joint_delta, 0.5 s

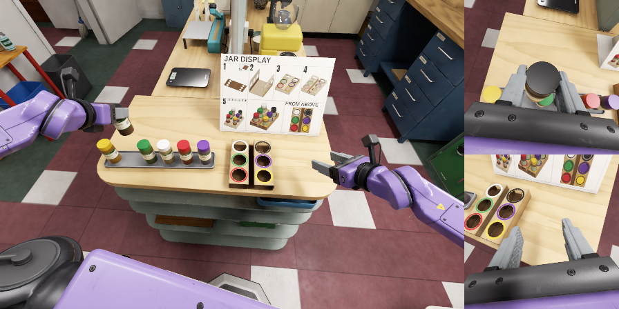R joints 65 72 100 124 48 36 14, 530 -156 154, 61 53 -59, 65 -76 0, 60. L joints 59 115 117 131 52 47 35, 470 473 247, 75 14 -65, 18 -98 0, 45. Torso joints 834. Base. Camera 120 20 661, 57 16 -81, 27 -96 0

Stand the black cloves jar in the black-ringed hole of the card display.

R500501500500501499499500 L474272598521364686495490 B500500500
